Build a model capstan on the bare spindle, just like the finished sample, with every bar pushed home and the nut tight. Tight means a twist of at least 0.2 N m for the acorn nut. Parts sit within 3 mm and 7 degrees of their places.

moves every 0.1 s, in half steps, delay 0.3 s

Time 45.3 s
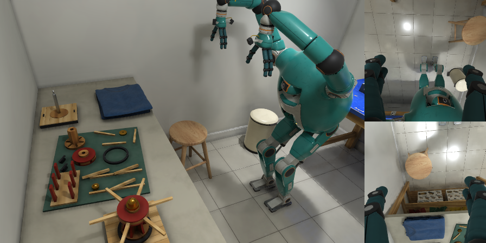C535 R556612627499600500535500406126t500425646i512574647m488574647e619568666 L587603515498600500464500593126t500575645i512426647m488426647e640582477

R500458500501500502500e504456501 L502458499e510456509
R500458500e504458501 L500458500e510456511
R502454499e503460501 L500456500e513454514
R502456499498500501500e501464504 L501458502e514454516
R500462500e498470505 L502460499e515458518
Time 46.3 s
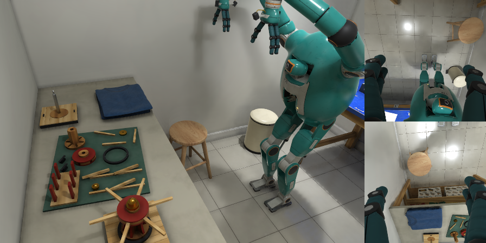C535 R556588627498600500535500406126t500425646i512574647m488574647e619547666 L587579516498600500464500593126t500575645i512426647m488426647e646557485

R494508500 L492508496
R498496501500500500500
L505490502
R504494501
L503496501500500500500
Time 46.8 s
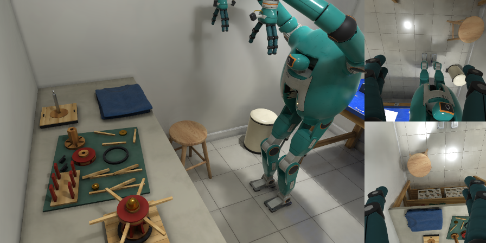C535 R555589626500600500535500406126t500425646i512574647m488574647e616549665 L585580515500600501464500593126t500575645i512426647m488426647e648555490

hold
hold
hold
hold
hold
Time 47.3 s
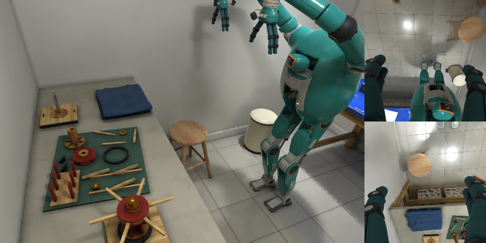C535 R555588626500600500535500406126t500425646i512574647m488574647e616548665 L585579515500600501464500593126t500575645i512426647m488426647e648554490

hold
B503500501
B508500503
B514500505
B520500507
B526499509
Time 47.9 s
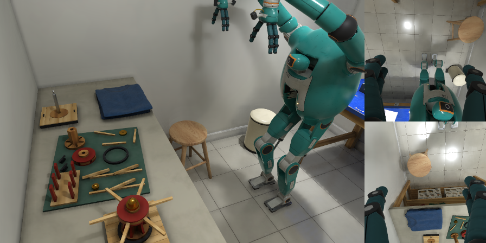C535 R555588626500600500535500406126t500425646i512574647m488574647e616548665 L586579515500600500464500593126t500575645i512426647m488426647e647554490

B531499511
B536500513
B542500515
B547500517
B551499518
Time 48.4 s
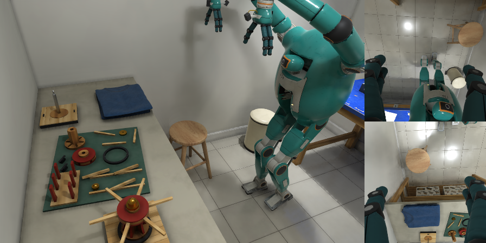C535 R542588618500600500538500407126t500425646i512574647m488574647e602548658 L576579508500600500461500592126t500575645i512426647m488426647e639554484

B555499519
B559500521
B562500523
B564500523
B567500524
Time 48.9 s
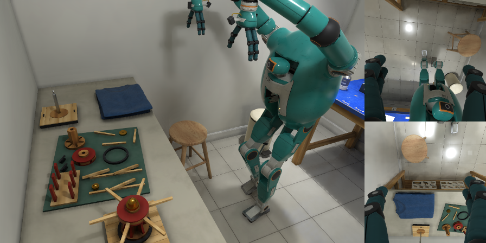C535 R516588599500600500544500410126t500425646i512574647m488574647e573548643 L557579491500600500455500590126t500575645i512426647m488426647e621554472

B569500525
B571500525
B572500525
B572500526
B572500526
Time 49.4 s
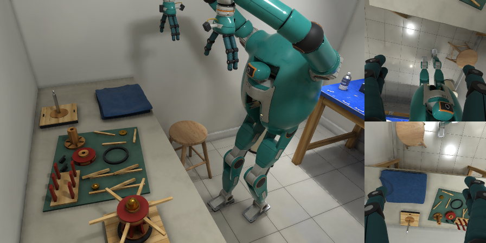C535 R481588569500600500552500414126t500425646i512574647m488574647e534548618 L532579465500600500447500585126t500575645i512426647m488426647e598554452

B572500526
B571500525
B570500525
B567500524
B565500523
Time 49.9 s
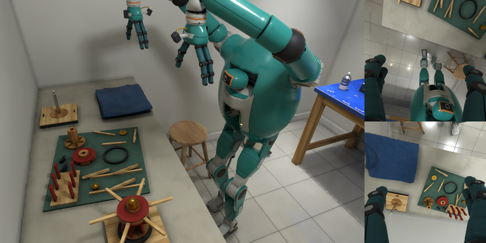C535 R447588533500600500560500420126t500425646i512574647m488574647e494548587 L508579435500600500439500579126t500575645i512426647m488426647e574554428

B562500522
B559500521
B555500520
B551500519
B547500517
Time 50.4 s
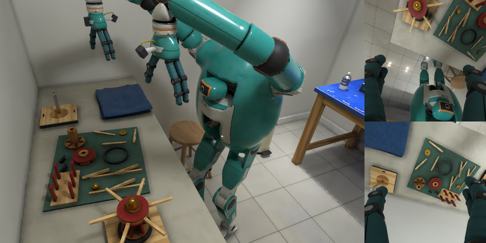C535 R418588496500600500567500426126t500425646i512574647m488574647e461548555 L488579404500600500432499574126t500575645i512426647m488426647e555554404

B542500515
B536499513
B531499511
B526500509
B521500507
